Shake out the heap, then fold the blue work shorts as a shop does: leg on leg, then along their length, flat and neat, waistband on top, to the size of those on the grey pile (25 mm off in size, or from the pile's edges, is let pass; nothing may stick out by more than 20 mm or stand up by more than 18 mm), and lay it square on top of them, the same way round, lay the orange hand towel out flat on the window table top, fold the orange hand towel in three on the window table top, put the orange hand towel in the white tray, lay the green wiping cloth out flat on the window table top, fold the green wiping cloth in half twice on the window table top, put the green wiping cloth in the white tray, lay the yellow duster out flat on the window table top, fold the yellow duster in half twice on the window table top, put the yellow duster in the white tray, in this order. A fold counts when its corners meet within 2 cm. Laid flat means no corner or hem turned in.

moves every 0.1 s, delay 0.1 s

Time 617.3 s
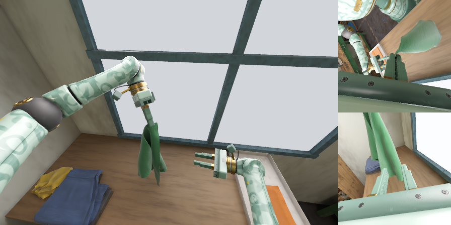C537 R531628331406516530531500595031e569616243 L486583337532581450458559568002e419549313 E508538

L500500498
L499500499499500500500
hold
hold
hold
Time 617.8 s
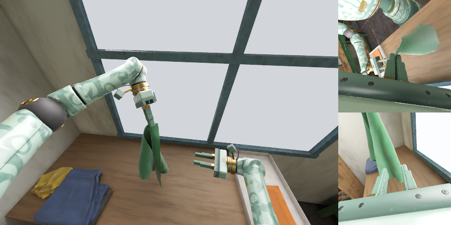C537 R531628331406516530531500595031e569616243 L486583337531579447455561565002e421550313 E508538

hold
hold
hold
hold
hold
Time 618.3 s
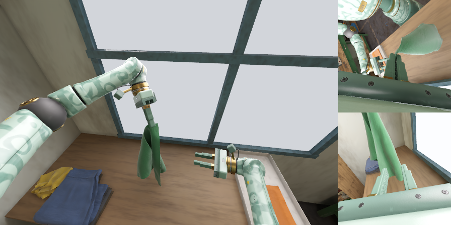C537 R531628331406516530531500595031e569616243 L486583337531579447455561565002e420550313 E508538

hold
hold
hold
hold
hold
